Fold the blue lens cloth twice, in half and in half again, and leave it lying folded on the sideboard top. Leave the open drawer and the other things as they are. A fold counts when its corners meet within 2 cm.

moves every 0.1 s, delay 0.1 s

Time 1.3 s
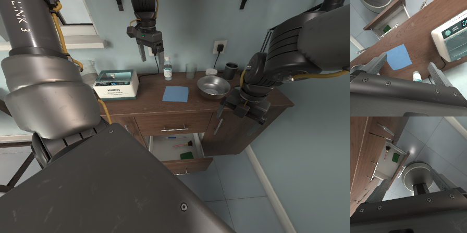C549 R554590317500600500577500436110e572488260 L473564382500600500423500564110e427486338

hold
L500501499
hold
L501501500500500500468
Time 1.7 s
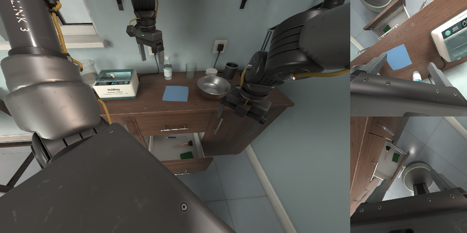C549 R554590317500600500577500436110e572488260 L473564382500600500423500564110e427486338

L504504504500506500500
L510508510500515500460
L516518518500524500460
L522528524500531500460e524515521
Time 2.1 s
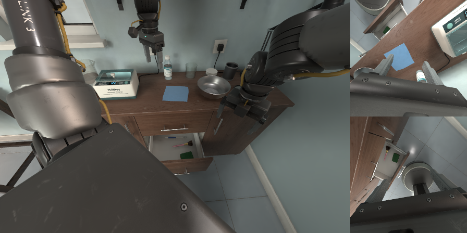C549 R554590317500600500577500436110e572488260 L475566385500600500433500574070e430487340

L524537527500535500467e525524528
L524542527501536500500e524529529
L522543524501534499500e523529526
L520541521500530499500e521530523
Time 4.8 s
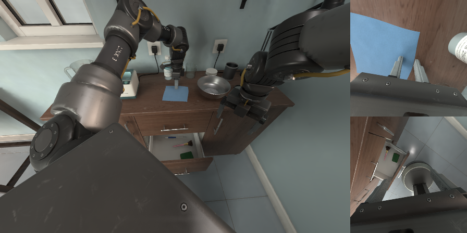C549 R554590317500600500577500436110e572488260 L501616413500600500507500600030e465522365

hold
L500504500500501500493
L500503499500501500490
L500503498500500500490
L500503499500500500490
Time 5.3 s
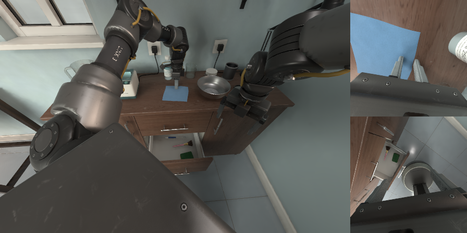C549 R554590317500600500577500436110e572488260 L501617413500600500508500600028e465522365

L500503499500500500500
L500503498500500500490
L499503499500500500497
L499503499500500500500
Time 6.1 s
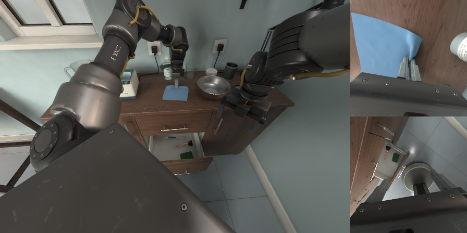C549 R554590317500600500577500436110e572488260 L501616412500600500508500600006e464521365

L499487494
L499487492
L500491494
hold
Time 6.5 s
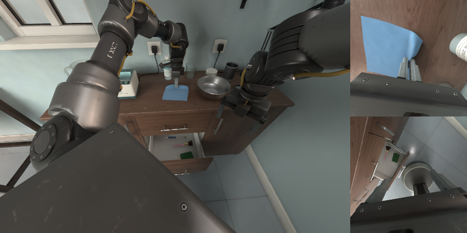C549 R554590317500600500577500436110e572488260 L500612409500600500508500600006e462518364

hold
hold
hold
L499491492503500500500
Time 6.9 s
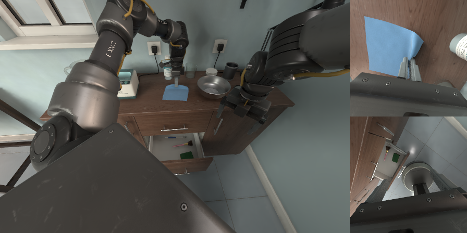C549 R554590316500600500577500436110e572488260 L500612409500600500508500600006e462517363

L499484484506500499500
L498481476508500499500e472482493
L498485473508500499500e473486494
L498493471508500499500
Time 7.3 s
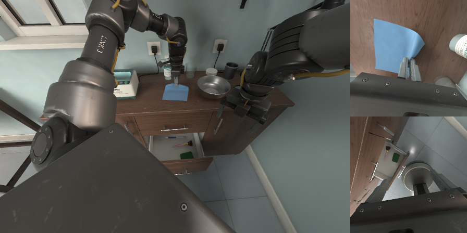C549 R554590317500600500577500436110e572488260 L500607403501600507508493599006e455512361

L498501472508500499500
L499508474508500500500
L499512478507500500500
L499514483505500499500
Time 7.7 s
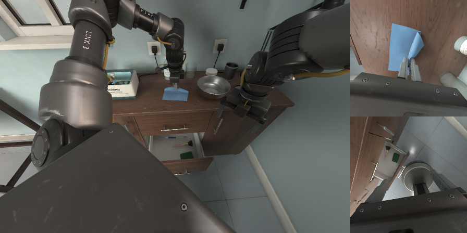C549 R554590317500600500577500436110e572488260 L499606392502598519508481598006e448509360

L499514488504500499500
L499510493503500500500
L500506495502500500519
hold
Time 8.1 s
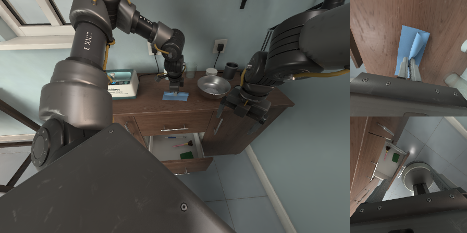C549 R554590317500600500577500436110e572488260 L499612387502597525507474596006e448510360

L500499499
L499495499
L499492498
L500487496
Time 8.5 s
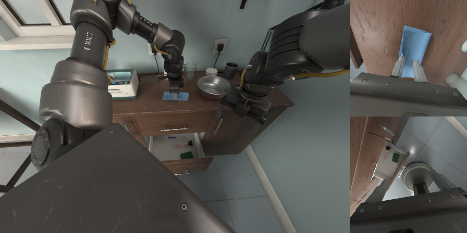C549 R554590317500600500577500436110e572488260 L499611386502596526507474596025e447510360

L500483495499502501500
L503483498498515504500
L504487501496529508503
L506490503494538509500
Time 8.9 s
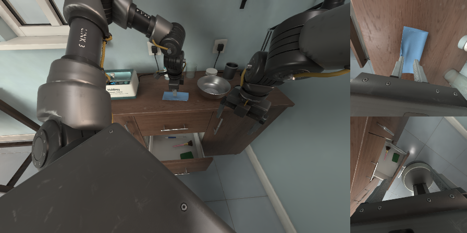C549 R554590317500600500577500436110e572488260 L499606385502597525515475596025e446506358

L507491504494542509500e505500500
L507492504494544508500e504504502
L506493503493544507500e507501501
L506494504493544506500e511497499
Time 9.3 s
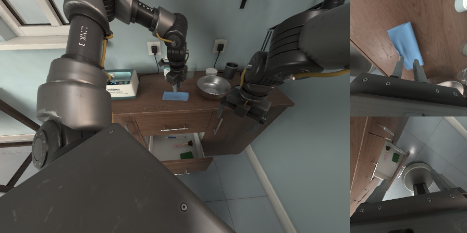C549 R554590317500600500577500436110e572488260 L502602386502599515568488573025e448505358

L507494504494544505500e510502502
L506496503494541504500e510504502
L505498502495535502500
L503499502496527501500
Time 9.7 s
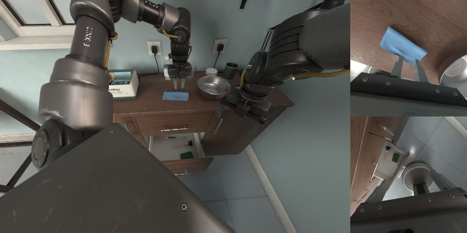C549 R554590317500600500577500436110e572488260 L504599388500600505598499521028e452505358

L503499501497519500500
L502499501499510500500
hold
L500500500500500500500
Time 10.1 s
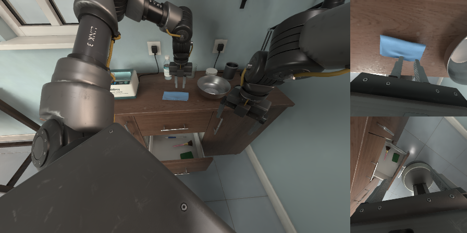C549 R554590317500600500577500436110e572488260 L505599388500600500600500492028e455505358

hold
hold
L509509499500500502503
L517520499500500504500e524517508
L522528499e524529513
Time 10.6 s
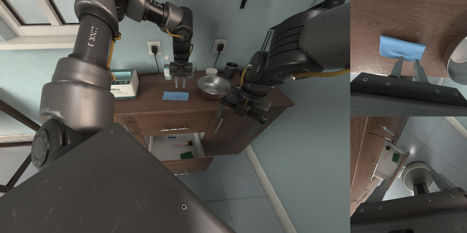C549 R554590317500600500577500436110e572488260 L507600388500600500600500492028e458505358

L521530500500499501500e518533514
L516527499e512529511
L510522499e508522508
L504516499501500500500e504515505
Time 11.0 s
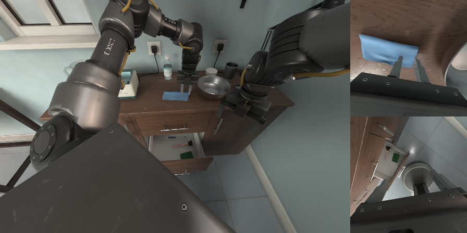C549 R554590316500600500577500436110e572488259 L515612388497600500600503493031e465517363

L501511500
L500506500
L500503500
hold
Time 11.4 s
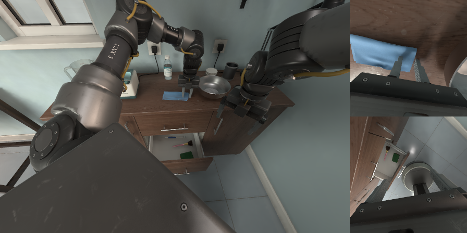C549 R554590317500600500577500436110e572488260 L516616388497600500600503493031e467521364

hold
L500503500500500500492
L499503500500500500484
L498503500
L498503500499500500492
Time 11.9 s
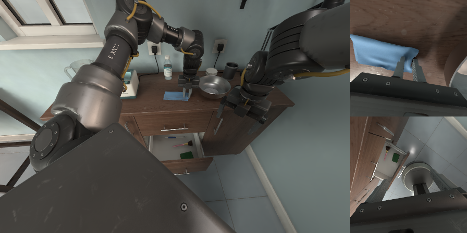C549 R554590317500600500577500436110e572488260 L516616388497600501600503493016e466521365

hold
L499503501500500500495
L498503501
L497503501
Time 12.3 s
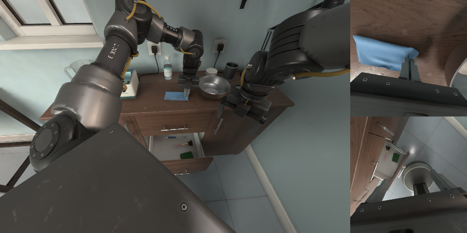C549 R554590317500600500577500436110e572488260 L515616388497600500600503493002e466521365

hold
L497502500
L496497500500500499500
L494492500499500498500
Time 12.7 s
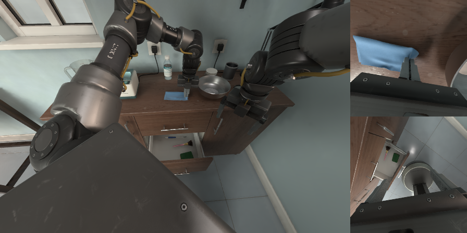C549 R554590317500600500577500436110e572488260 L515616388497600501600503493002e466521365

L493487501
L492487500500500498500
L495491500
hold
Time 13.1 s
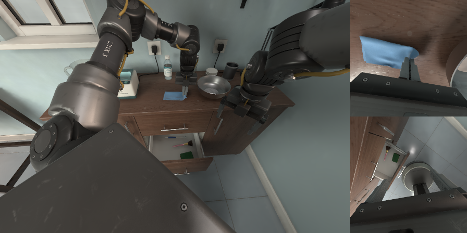C549 R554590317500600500577500436110e572488260 L512612388499600500600501493002e461518364

hold
L500500500
hold
L495495500500500498500
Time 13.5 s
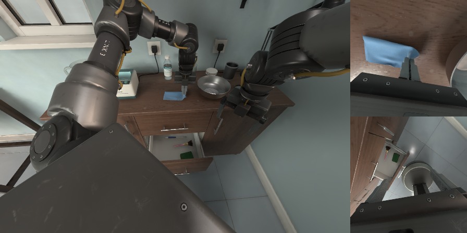C549 R554590316500600500577500436110e572488259 L512611388500600500600500493002e460518364

L488488501500500496500
L479483502499500493500
L472483502499500492500
L468489502499500492500
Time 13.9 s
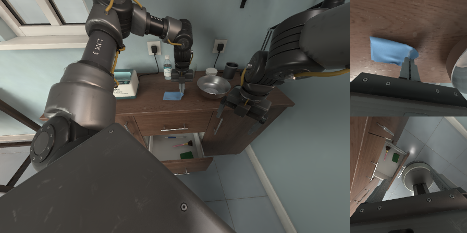C549 R554590317500600500577500436110e572488260 L507607389505600500600495493002e451516363

L468498502499500492500
L470506502499500491500e451518497
L473512502499500491500e454522496
L476516502499500493500e463522496
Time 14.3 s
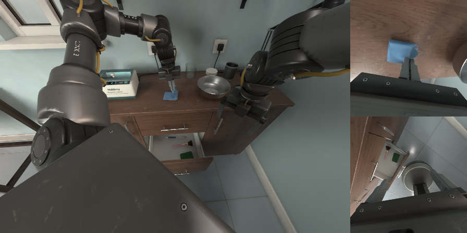C549 R554590317500600500577500436110e572488260 L494606389517599499598483493002e430520362

L482516501499500495500
L490511501500500496500
L496505500
hold
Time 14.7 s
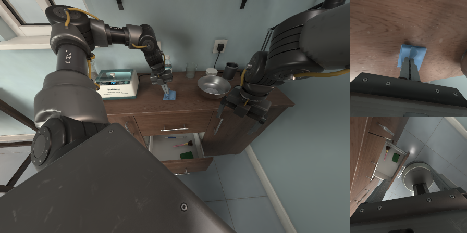C549 R554590316500600500577500436110e572488260 L487612390526597498596474493002e418527360

hold
L500500500
hold
L500500500500500500524
L500499500
L500497500
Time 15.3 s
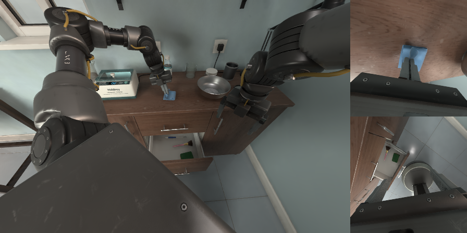C549 R554590317500600500577500436110e572488260 L486612390526597498596474493002e418528360

L499494500
L497489500
L495484500
L499473500500500503540
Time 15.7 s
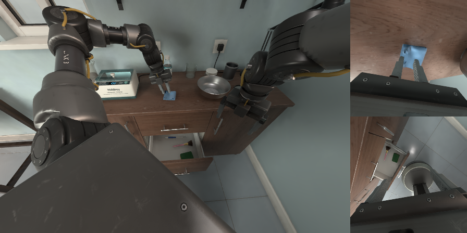C549 R554590317500600500577500436110e572488260 L486610390526597498596474493026e417527359

L506460499501500509540
L513455498501500513540e542454497
L515460498501500515536e550454495
L513472499501500514500
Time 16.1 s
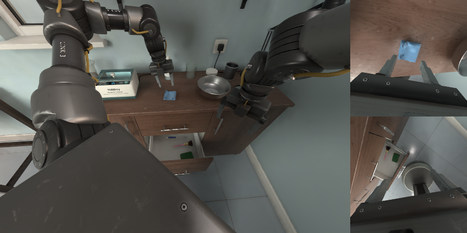C549 R554590316500600500577500436110e572488260 L488596390517599499598483493069e425515358

L509485499501500511500
L505494499501500507500
hold
L501499500500500501500
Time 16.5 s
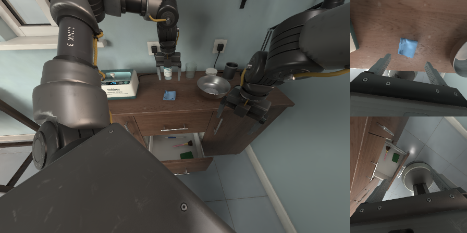C549 R554590317500600500577500436110e572488260 L491588390501600500600499493090e440505357

L500500500
hold
L500502501500500500460
L500512505500500500460
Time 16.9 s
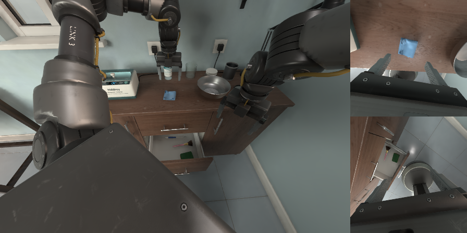C549 R554590317500600500577500436110e572488260 L492588390500600500600500493090e441505357

L499525509500500500460
L499540511500500500460
L499546511500500500460
L499543509500500500464
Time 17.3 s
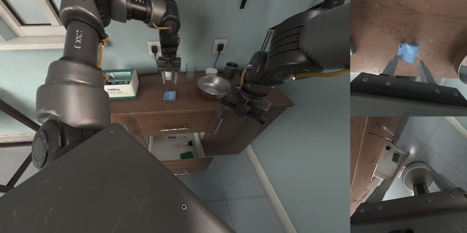C549 R554590317500600500577500436110e572488260 L491597393500600500600500493045e442510360

L499534507
L499525503501500501500
L499518500501500502500
L500512499e503509504
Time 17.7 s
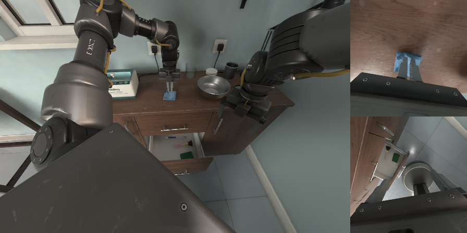C549 R554590317500600500577500436110e572488260 L491612396499600500600501493007e445517363

L500508500
L500504500
L499502500500500500512
L497501500
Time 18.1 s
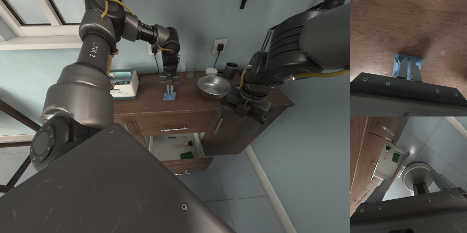C549 R554590317500600500577500436110e572488260 L491616396498600500600502493008e446520364

L495501501500500500521
L494501501
L493501500500500500511
L492501500
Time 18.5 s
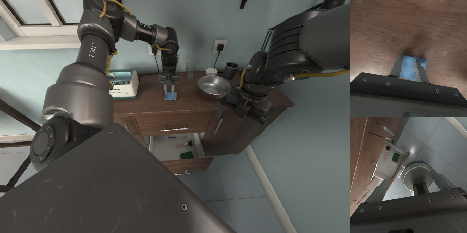C549 R554590317500600500577500436110e572488260 L489616396498600500600502493031e444520364

L493501500500500501511
L493501501
L494501501
L495499500
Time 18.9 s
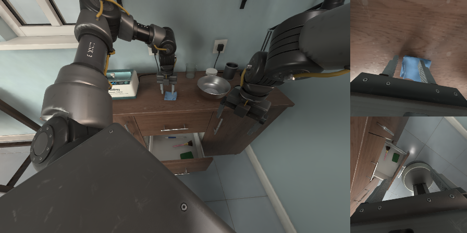C549 R554590317500600500577500436110e572488260 L487616396498600500600502493053e442520364

L497496500
L499489500
L501482498500500500460
L504482488500500500460
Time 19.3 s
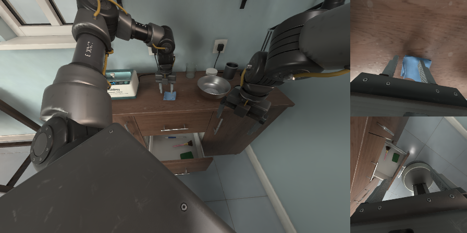C549 R554590316500600500577500436110e572488260 L485614396497600500600503493052e441519363

L507488477500500500462
L509499471
L509508472
L505514482
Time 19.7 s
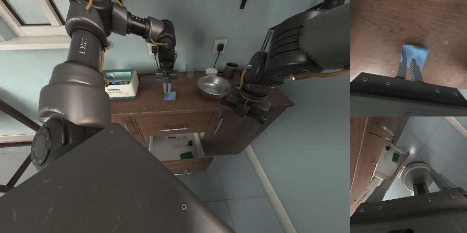C549 R554590317500600500577500436110e572488260 L488610389498600501600502493008e439515362

L502515493
L500512499
L500508500
L500504500
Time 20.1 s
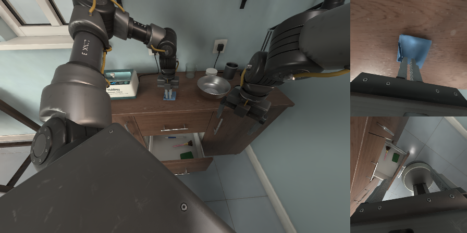C549 R554590317500600500577500436110e572488260 L489615384497600500600503493009e440518363

L500502500500500500510
L497501500
L495501500500500500521
L493501500e492504500
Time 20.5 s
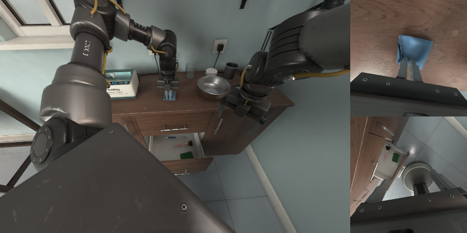C549 R554590317500600500577500436110e572488260 L489616384497600500600503493009e440518363

L493501500500500500517
L493501501
L493501501500500500511
L493501501
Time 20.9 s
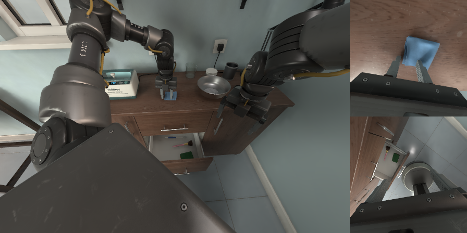C549 R554590317500600500577500436110e572488260 L486616384498600500600502493041e437519363

L493501500
L495499500
L498496500
L500489500
